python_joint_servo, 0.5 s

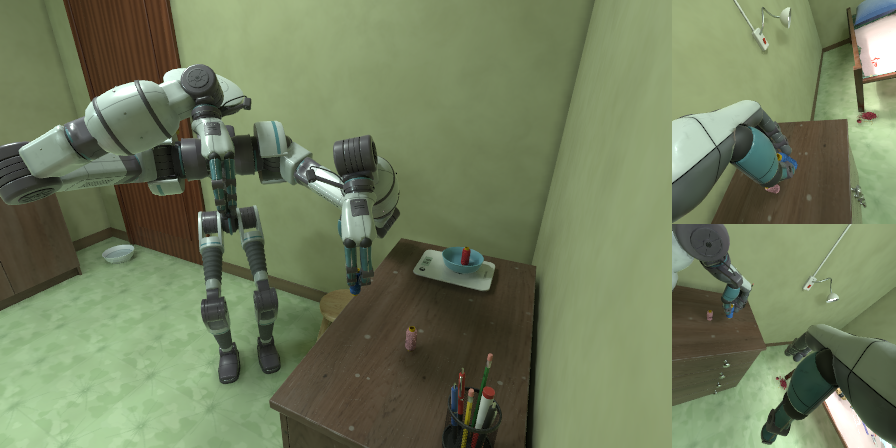R joints 137 29 -67 117 -106 108 -100, 643 16 327, 0 0 -100, 100 0 0, 119, tips 21 -14 152, 30 130 154, 6 130 155. L joints 100 35 -31 94 49 -97 21, 872 249 196, 0 0 -100, -99 17 0, 13, tips 22 -39 153, 30 -71 154, 5 -72 155. Torso joints 279. Camera 1491 25 610, -87 26 -41, 29 96 -1
right.servo_j([2.396, 0.510, -1.164, 2.042, -1.858, 1.891, -1.738])
right.gripper.move(0.119)
right.move_thumb(0.021, -0.014, 0.152)
right.move_index(0.030, 0.130, 0.154)
right.move_middle(0.006, 0.130, 0.155)
left.servo_j([1.745, 0.617, -0.538, 1.643, 0.849, -1.701, 0.365])
left.gripper.move(0.013)
left.move_thumb(0.022, -0.039, 0.153)
left.move_index(0.030, -0.071, 0.154)
left.move_middle(0.005, -0.072, 0.155)
torso.move(0.279)

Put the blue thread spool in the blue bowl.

left.servo_j([1.659, 0.789, -0.414, 1.732, 0.946, -1.725, 0.323])
left.gripper.move(0.000)
left.move_thumb(0.022, -0.046, 0.152)
left.move_index(0.030, -0.067, 0.154)
left.move_middle(0.006, -0.067, 0.153)
